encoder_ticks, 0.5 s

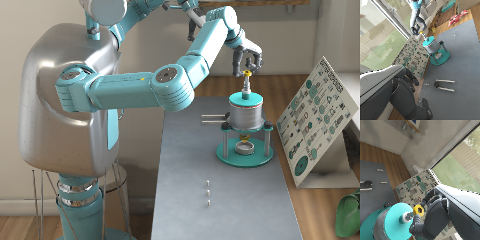R joints 113 27 -72 90 77 -82 33, 592 -69 286, 1 -2 -100, 87 50 0, 12, tips 18 28 107, 18 65 108, 7 45 62. L joints 120 78 -77 120 105 -77 5, 449 290 271, 0 0 -100, -76 65 0, 25, tips 17 -19 107, 16 -74 108, 6 -44 74. Torso joints 199. Base. Camera 448 -1522 865, -4 89 -45, 100 3 -3
3330,2355,1230,3069,2929,1115,2419,12,18,28,107,18,65,108,7,45,62,3409,2939,1174,3413,3243,1177,2108,25,17,-19,107,16,-74,108,6,-44,74,199,0,0,2048

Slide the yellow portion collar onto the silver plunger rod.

3307,2370,1206,3103,2907,1146,2438,0,17,30,105,19,60,106,7,45,62,3407,2940,1172,3414,3242,1179,2108,25,17,-19,107,16,-74,108,6,-44,73,201,0,0,2048
